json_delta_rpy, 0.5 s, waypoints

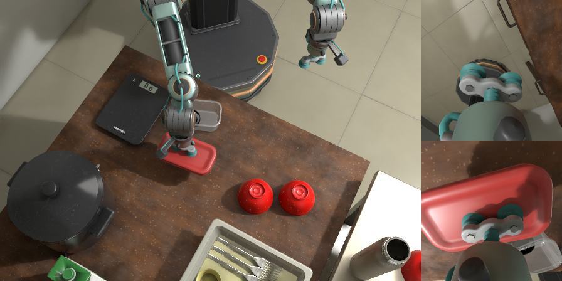R 728 -331 801, 3 -2 -100, -63 -78 -1, 0. L 630 79 945, 0 0 -100, 0 -100 0, 40. Camera 1239 -387 2043, -38 10 -92, 28 96 -1

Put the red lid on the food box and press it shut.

{"right": {"position": {"x": -104.9, "y": 49.1, "z": 38.1}, "rotation": {"roll": 0.6, "pitch": 1.4, "yaw": 13.9}}, "left": {"position": {"x": 0.1, "y": -0.3, "z": -0.2}}}
